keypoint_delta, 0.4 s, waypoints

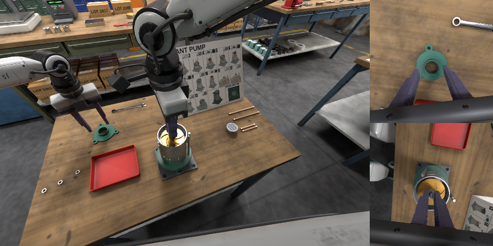R -39 331 243, 0 100 0, -36 0 93, 12. L -358 449 363, 0 100 0, 81 0 59, 56. Base. Head -7 50. Camera 512, 0 77 64, 100 0 0

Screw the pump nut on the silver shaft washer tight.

R499500500508500486496500514 L500500500500500500500500500 B500500500
